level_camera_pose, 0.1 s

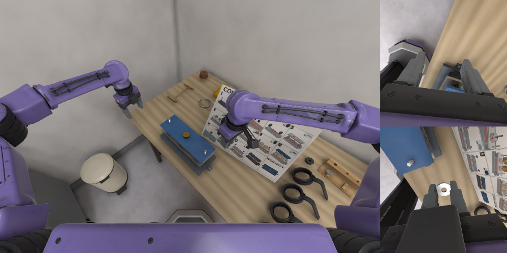R 146 508 282, 0 100 0, 82 0 58, 25. L -264 531 464, 0 100 0, 55 0 83, 66. Base. Head 0 55. Camera 1513, 0 82 57, 100 0 0
R536627320500600500582500558025 L434633366500600500555500583066 B500500500 E500500

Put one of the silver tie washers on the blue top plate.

R522634320499600500582501558000
